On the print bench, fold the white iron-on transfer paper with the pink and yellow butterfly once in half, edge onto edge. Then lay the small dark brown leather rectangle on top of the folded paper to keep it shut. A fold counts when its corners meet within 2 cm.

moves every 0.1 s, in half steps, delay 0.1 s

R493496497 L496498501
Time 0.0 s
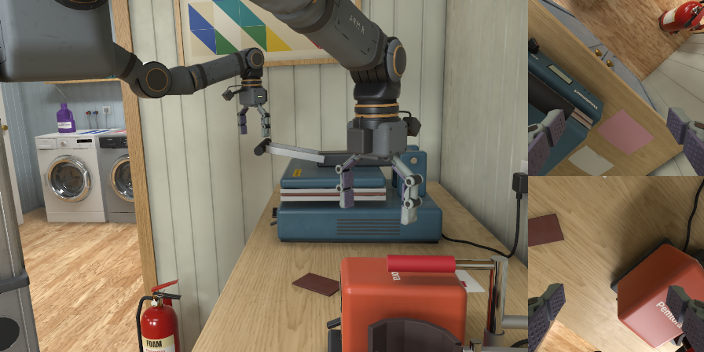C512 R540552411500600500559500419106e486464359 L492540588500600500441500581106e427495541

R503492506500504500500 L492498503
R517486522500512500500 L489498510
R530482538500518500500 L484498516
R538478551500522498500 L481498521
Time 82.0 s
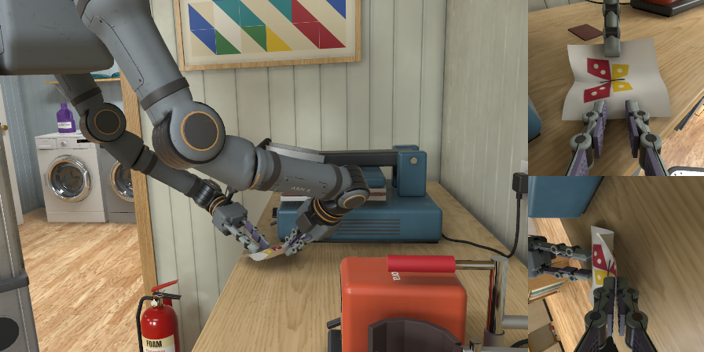C512 R511589479454571554546571447001e470518414 L493595499559541431424500435022e404519511

L498498500
hold
hold
hold
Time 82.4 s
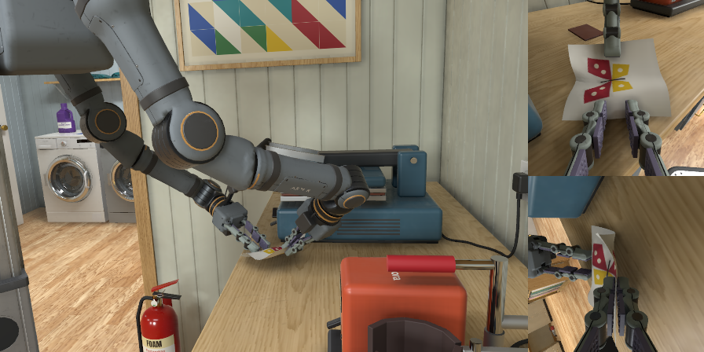C512 R511589479454571554546571447001e470518414 L493595499559541431424500435022e404519511

hold
hold
L498488498
L500478498500500498500
L503470493
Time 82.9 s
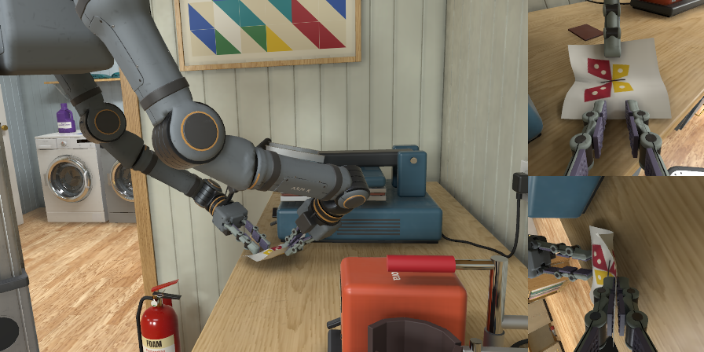C512 R511589479454571554546571447001e470518414 L493595499559541431424500435022e404519511

L506468489
L508480487
L506494489
L503510493
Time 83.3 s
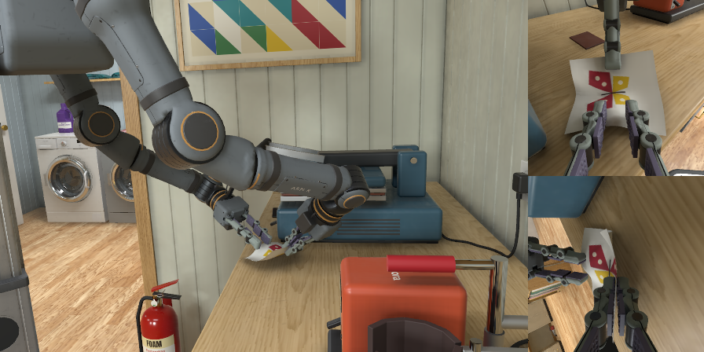C512 R511589479454571554546571447001e470518414 L494591497559541431424500435022e401520507

L500518498
L498520502
L496518503
L496510503
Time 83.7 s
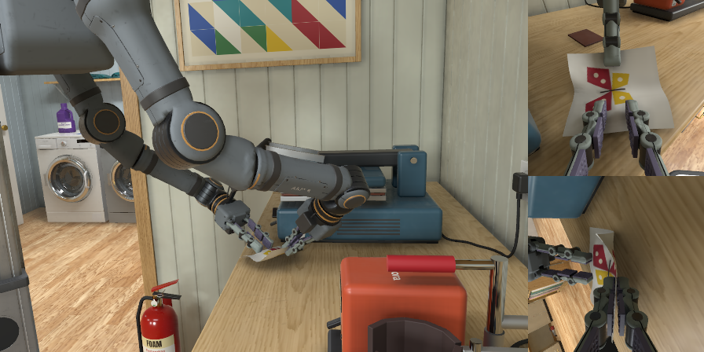C512 R511589479454571554546571447001e470518414 L495594497559540430424500435022e404519509

L496506501
hold
hold
hold
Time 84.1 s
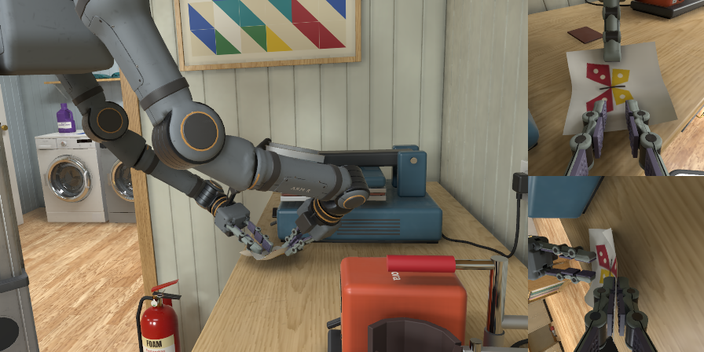C512 R511589479454571554546571447001e470518414 L495595497559540430424500435022e405518510

hold
L498496500
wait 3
L500492500500498498506
R496498503 L504490499497498496515
L508490497495498497500
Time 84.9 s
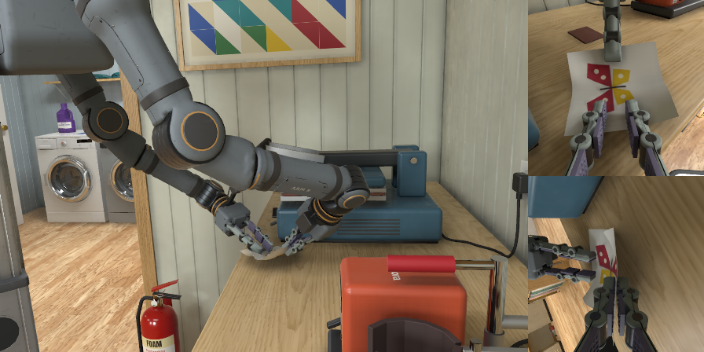C512 R511589479454571554546571447001e470518414 L495595497560540431424500435022e405518510

R495500505 L510492497495500495521
R495500507 L511496494495500497500
R493500507 L511500492
R493500507 L509502491
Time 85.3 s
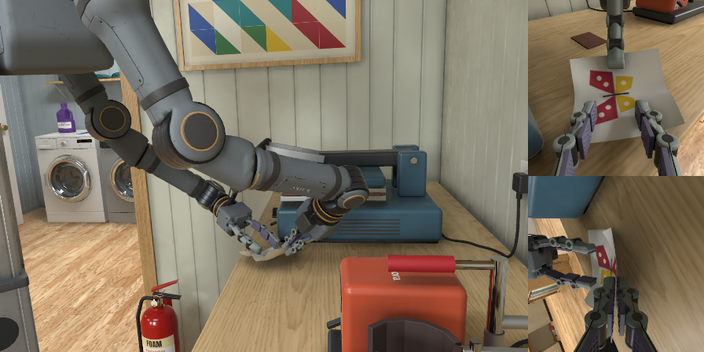C512 R511590480454571554546571447001e470518415 L497594497561537430424500434044e407517512

R493500505 L507504491
hold
R494500503
L501500496
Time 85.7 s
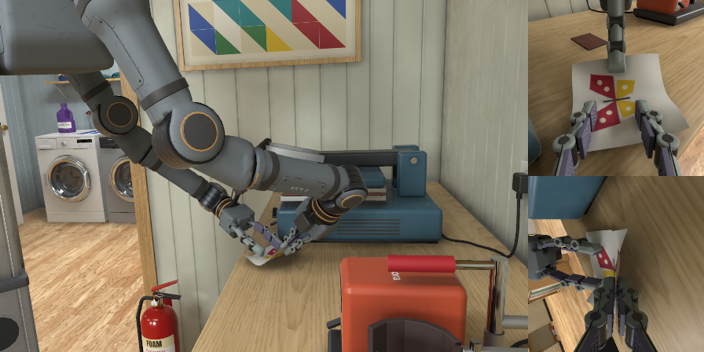C512 R510590480454571554546571447001e470518415 L498595496561537430424500434044e411515514

hold
hold
hold
hold
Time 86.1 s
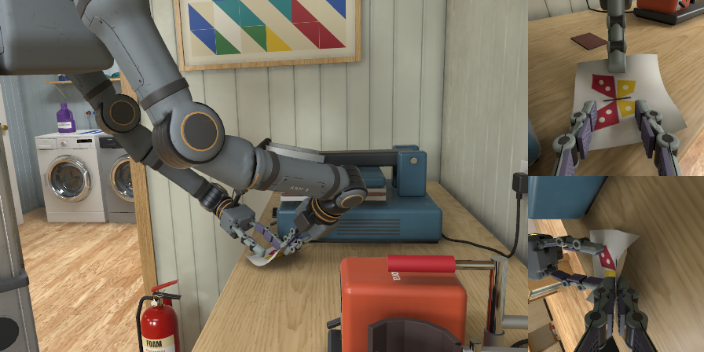C512 R510590481454570554546571447001e470518416 L498595496561537430424500435044e412515514

hold
R498500498500500500514
R501498496500500500526
R503496493
R507494491
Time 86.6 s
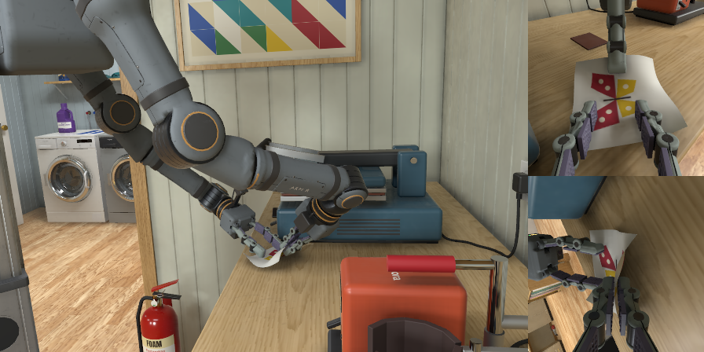C512 R510590480454570554546571447007e470518416 L499595495561537430424500435044e412515514

R510486486
R513478480
R522464471
R531454461500500498506
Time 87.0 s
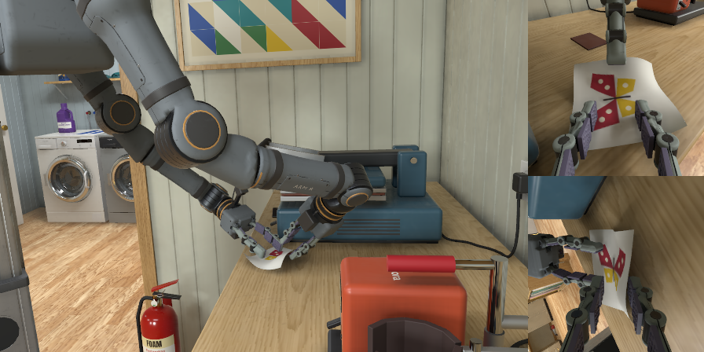C512 R513588478454570554546571447028e471518414 L499595495561537430424500434044e412515514

R534450457
R532454459
R522468471
hold
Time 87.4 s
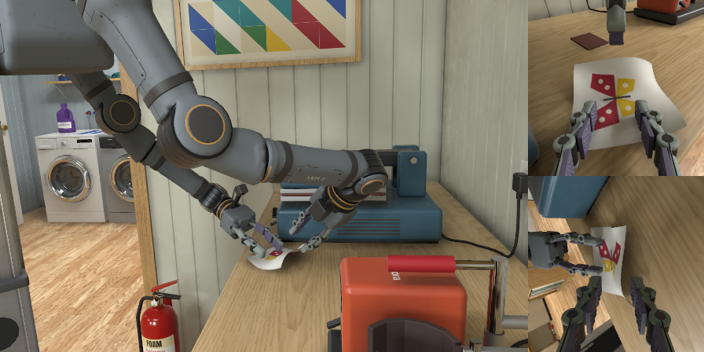C512 R518581472454571554547570446034e473516409 L499595495561537430424500434044e412515514

hold
hold
hold
hold
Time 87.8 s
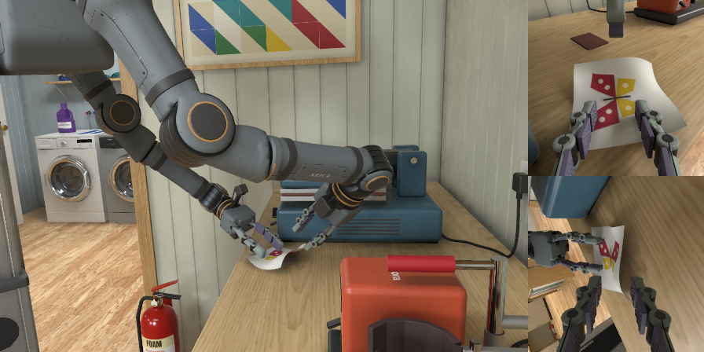C512 R519580470454571554547571446034e474516407 L499595495561537430425500434044e412515514

hold
R515498492498492488514 L494498503
R532500483496484474527 L491498507
R549502477493476463500 L488498516
R555504474492472459539 L485496520
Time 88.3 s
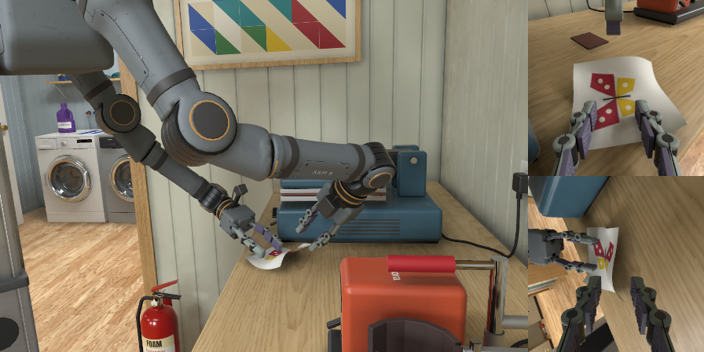C512 R522580469457575551554566448037e475515407 L498595496561537430425500434044e412515514

R557506474492472457500 L483496523
R557508474492472457530 L483496521
R555510474492472457500 L488494516
R555510474492472457510 L491492509
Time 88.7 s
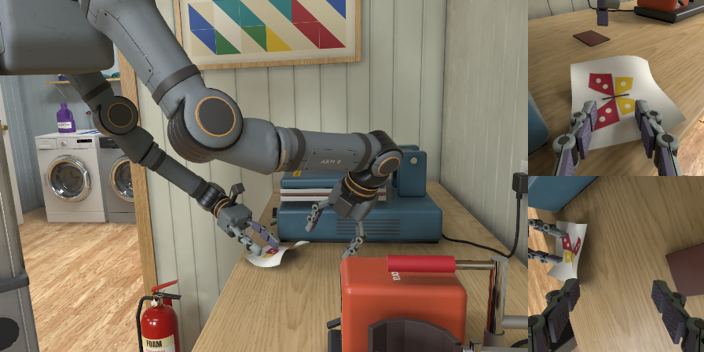C512 R531581465468585542575550456084e477514408 L496595499561537430424500434044e410515515

R555512474492472457500 L495484505
R555514474492472457510 L494476499
R553518474492472457500 L495468495
R553518476492472457511 L497464490
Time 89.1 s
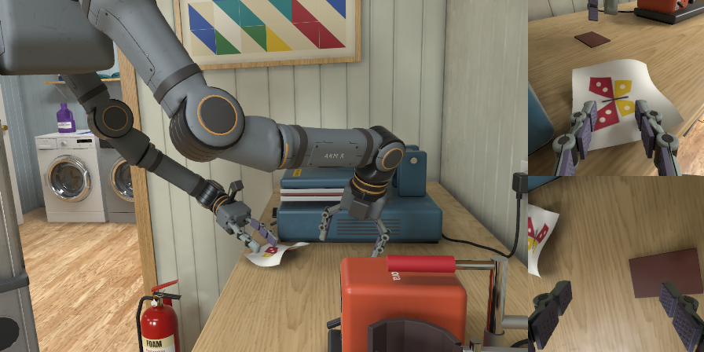C512 R541584461483593534590528467098e478514408 L496593500561537430424500434044e407517514

R553520476492472457500 L498470488
R551520476492474459500 L502480488
R536516483493482469500
L501496494
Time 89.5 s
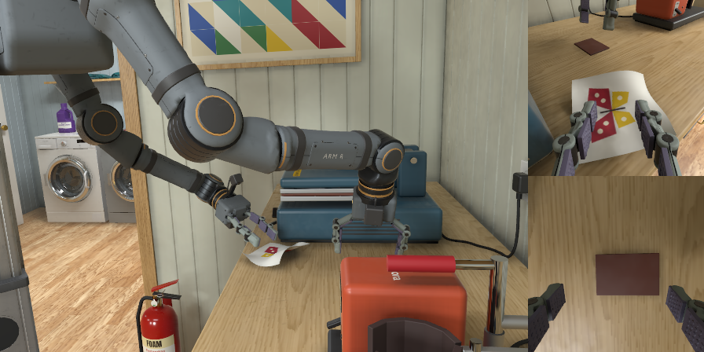C512 R549587457500596529598506481106e477514408 L496589498561537430425500434044e403519509

hold
R498498500
hold
hold
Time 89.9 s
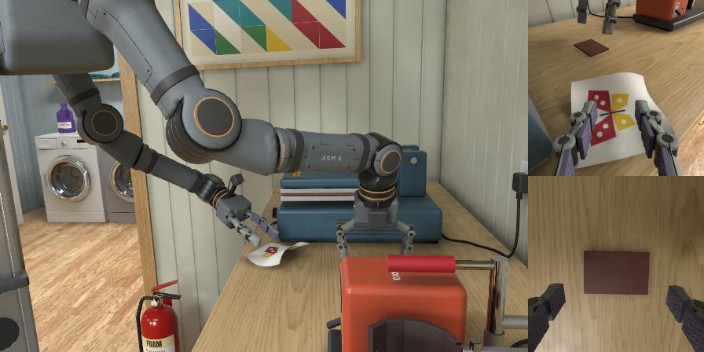C512 R551588456504596527599500484106e476514407 L496589498561537430425500434044e403519508

R498516500 L500506500
R498536502 L504514497498502498500
R498552502 L508522497
R498554502 L508524497
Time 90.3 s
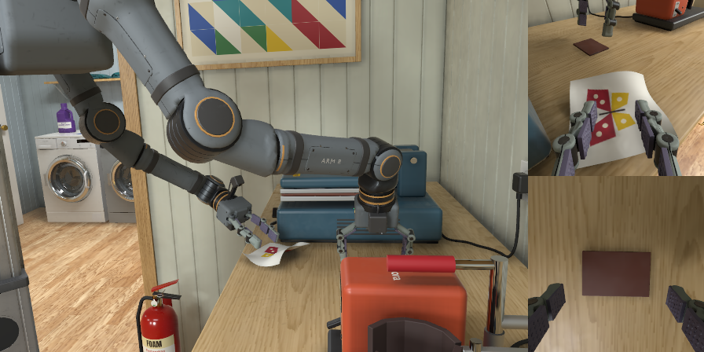C512 R551591456504596528599500484106e477514408 L497590497561536429424500435044e404519509

R498538502 L506522497
L501516496
L499510496
L497506496
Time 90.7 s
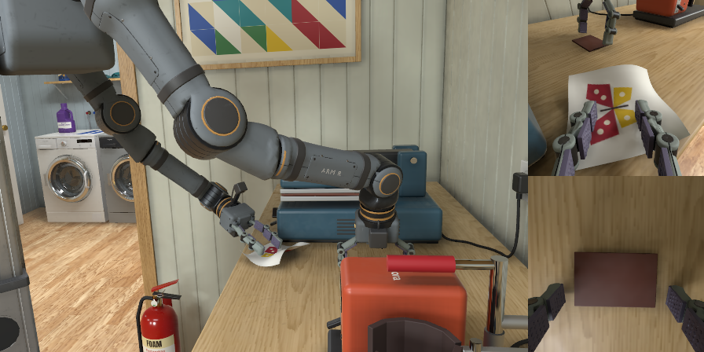C512 R552598456504596528599501484106e478514412 L498594497561536429424500435044e411515515

hold
hold
hold
hold
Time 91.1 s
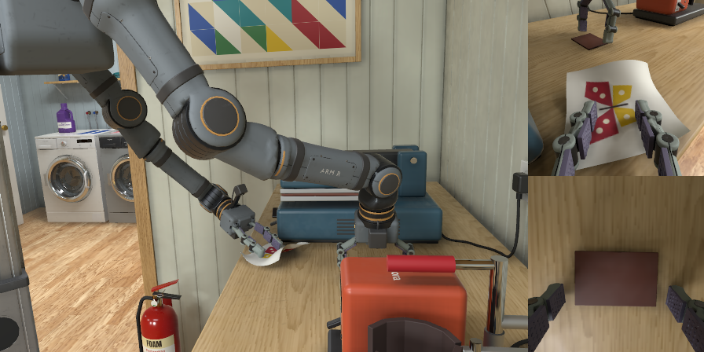C512 R551598456504596528599500484106e478514412 L498595497561536429424500435044e415512518

hold
hold
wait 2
L496494499
hold
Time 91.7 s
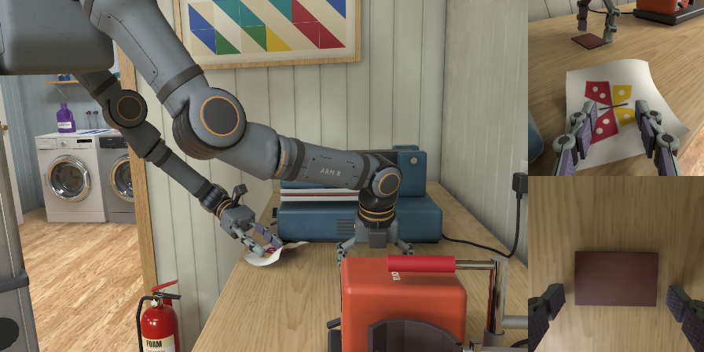C512 R551598456504596528599500484106e478514412 L498595497561536429424500435044e415512518

hold
hold
L496496501
hold
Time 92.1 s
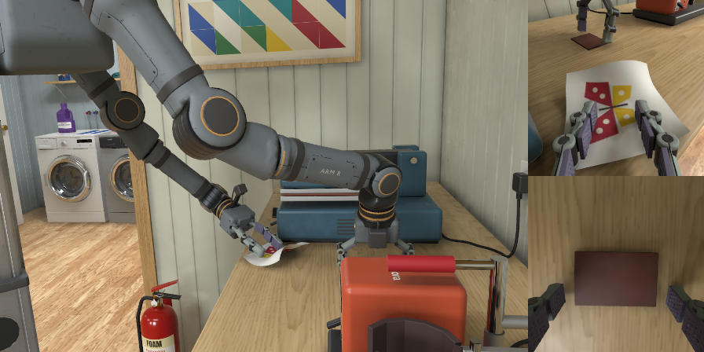C512 R551598456504596528599500484106e478514412 L498595496561536429424500435044e414513517

hold
R496500501
R496504501
R496506503
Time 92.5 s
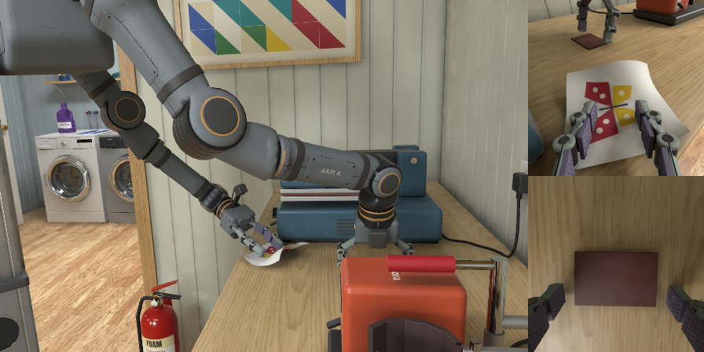C512 R551598456504596528599500484106e478514412 L498595497561536429424500435044e414513517

R498504502500500500474
hold
hold
hold
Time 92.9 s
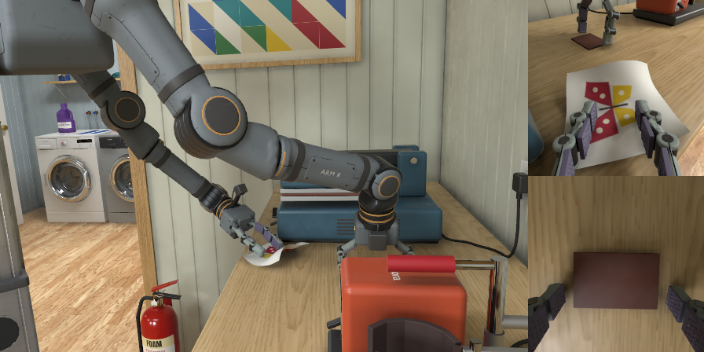C512 R551599456504596528599501484106e478514413 L498595497561536429424500435044e414513517

hold
hold
R496508501
R496506501
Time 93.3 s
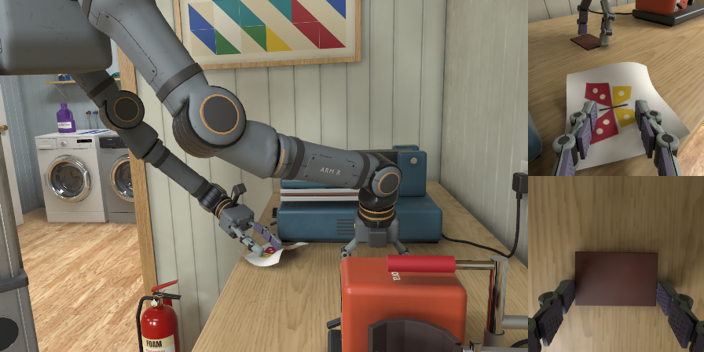C512 R551597456505596528599500484089e479513413 L498595496561536429424500435044e414513517

hold
hold
hold
R494480501500496500500
R490464503500490500500
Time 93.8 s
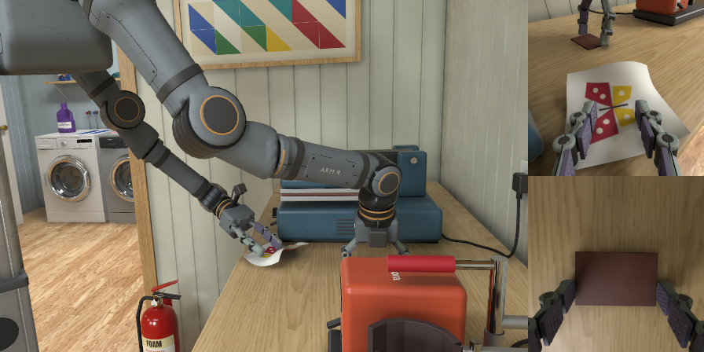C512 R551597456505596527599500484089e478514412 L498595497561536429424500435044e414513517

R483456507500478500500
R473464510500464500500
R464480513500454500500
R460490518500448500500
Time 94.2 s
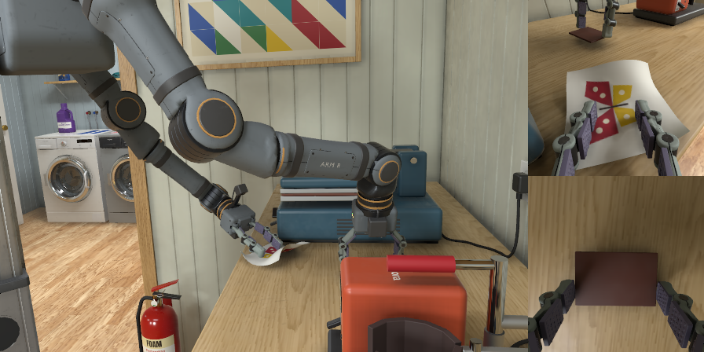C512 R549592457501596528600500496089e477514410 L498595497561536429424500435044e414513517

R460498520500448500500
R460502518500448500500
R460502518500448500500
R460502518500446500500
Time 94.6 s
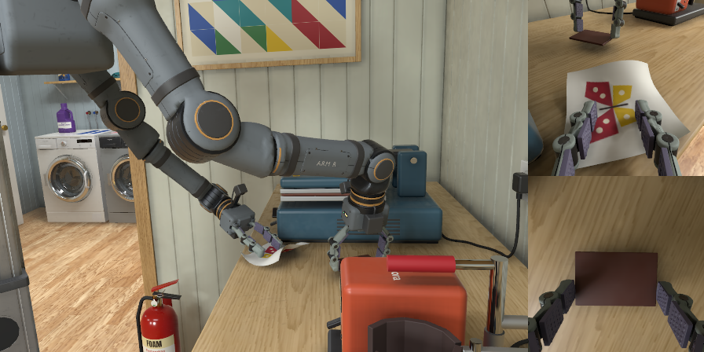C512 R543592460493596527597500525089e476515411 L498595497561536429424500435044e414513517

R458502518500446500500
R458502518500448500500
R455504521500448500500
R455504523500448500500
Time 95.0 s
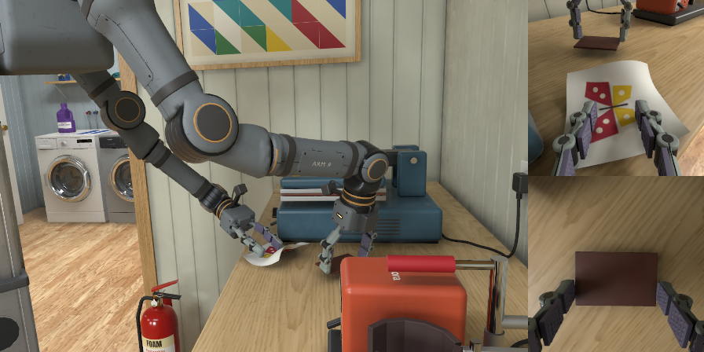C512 R537593463486596524585500552089e475516414 L498595496561536429424500435044e414513517

R455506525500452500500
R454508529498458500500
R454512531
R454512533500486500500
